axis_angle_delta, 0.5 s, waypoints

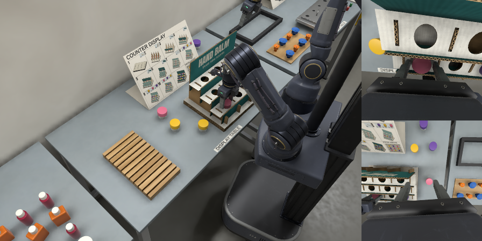R 435 -337 327, 19 -3 -98, -15 -99 0, 61. L 362 9 103, 0 0 -100, -25 -97 0, 60. Base. Camera 97 983 1183, 29 -56 -78, -89 -46 0

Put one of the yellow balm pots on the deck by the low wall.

right position: 0.0 0.0 0.0; rotation: -0.32 0.27 0.91 0.4
left position: -0.1 0.2 2.7; rotation: -0.45 -0.77 0.46 0.1; gripper: 6.1
base: 0.0 0.0 0.1
